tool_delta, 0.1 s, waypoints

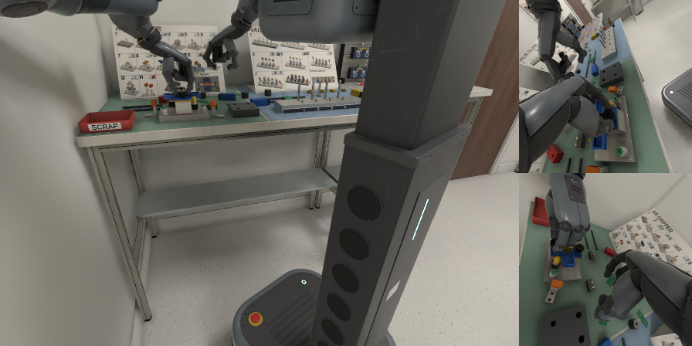R -119 117 917, -1 100 0, -92 -1 40, 21, tips 17 21 108, 26 72 109, 6 44 75, -13 40 67. L -233 160 807, 0 100 -1, -79 0 -61, 8, tips 15 -30 123, 25 -65 125, 6 -44 69, -13 -41 61. Base. Camera 1104, 0 48 88, 100 -1 0

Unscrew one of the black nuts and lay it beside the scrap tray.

R500500500500500500499t500501500i500500500m500500500r500500500 L500501500500500450492t504487497i499514496m500500498r500500498 B500500500
